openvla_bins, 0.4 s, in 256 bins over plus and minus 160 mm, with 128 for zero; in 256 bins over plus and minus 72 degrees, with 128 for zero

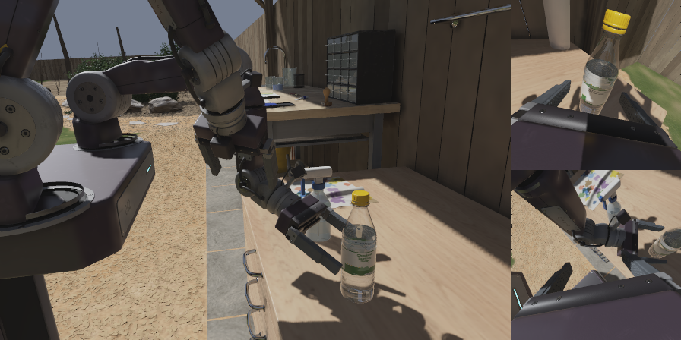R -23 8 685, 15 60 78, 92 21 -34, 110. L 184 162 695, 72 53 -45, -64 25 -72, 110. Camera 452, -5 -96 -29

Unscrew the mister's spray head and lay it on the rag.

130 130 132 130 129 127 255 84 67 151 165 151 127 255
